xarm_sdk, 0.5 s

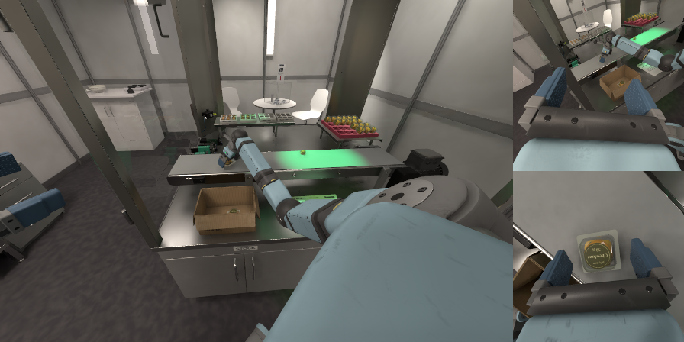R 742 -560 854, 51 5 -86, 10 -100 0, 94. L 539 6 1149, 30 -95 -7, -88 -25 -41, 94. Camera 124 -67 1318, 53 -63 -57, -76 -65 0
right.set_servo_cartesian([741.6, -560.1, 854.2, -179.9, -31.0, 5.7])
right.set_gripper_position(850)
left.set_servo_cartesian([538.6, 6.1, 1149.5, -99.7, -65.5, -153.5])
left.set_gripper_position(850)

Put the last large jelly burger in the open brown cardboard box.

right.set_servo_cartesian([747.8, -559.1, 845.0, -180.0, -31.1, 5.6])
left.set_servo_cartesian([538.8, 6.3, 1149.3, -99.7, -65.5, -153.5])
